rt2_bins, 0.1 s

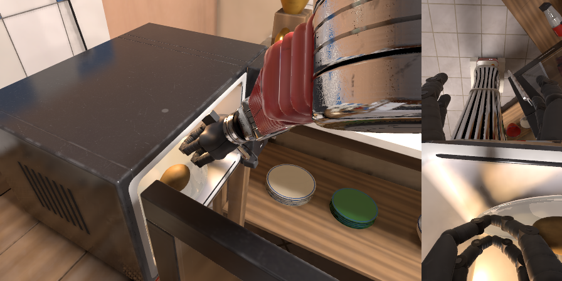R 427 -663 38, 44 -57 -69, 69 71 -14, 0, tips 18 -6 145, 18 3 146, -18 5 146, -18 -5 146. L 396 -51 215, 0 0 -100, 0 -100 0, 126, tips 18 74 147, 18 -74 147, -18 -74 147, -18 74 147. Camera 520 -158 477, -20 -75 -63, -96 26 -1

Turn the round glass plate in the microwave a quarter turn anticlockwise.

0 128 128 128 128 128 128 255 128 128 128 128 128 128 128 128 128 128 128 128 128 128 128 128 128 128 0 128 128 128 128 128 128 128 128 128 128 128 128
